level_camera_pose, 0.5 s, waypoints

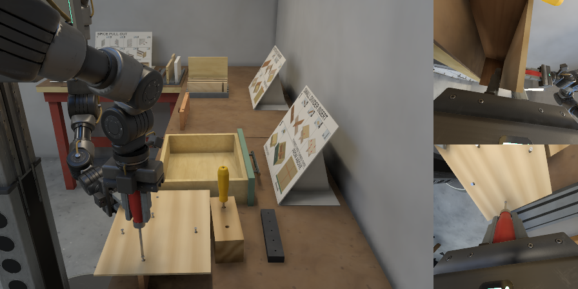R -165 453 628, 0 100 -1, 98 0 -19, 27. L -245 582 827, 67 0 -75, 0 -100 0, 22. Base. Camera 1469, 0 42 91, 100 0 0
R459613407500600499598500481027 L439645457567500425500400500022 B500500500

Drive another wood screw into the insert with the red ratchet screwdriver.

R459614407500600499581500559000
